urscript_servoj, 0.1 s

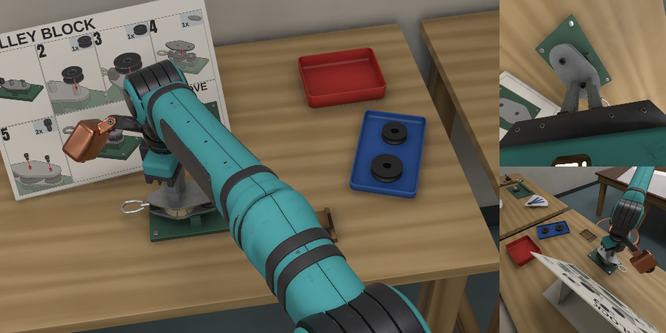R joints 44 13 89 0 78 -47, 581 -506 913, 0 0 -100, -4 100 0, 16. Base. Camera 154 231 1877, 25 -63 -74, -95 -30 -6
servoj([0.7710, 0.2258, 1.5529, 0.0005, 1.3630, -0.8125])
rq_move(219)
set_base([0.000, 0.000, 0.0000])

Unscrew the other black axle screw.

servoj([0.7714, 0.2226, 1.5564, 0.0040, 1.3548, -0.1505])
set_base([0.000, 0.000, -0.0003])
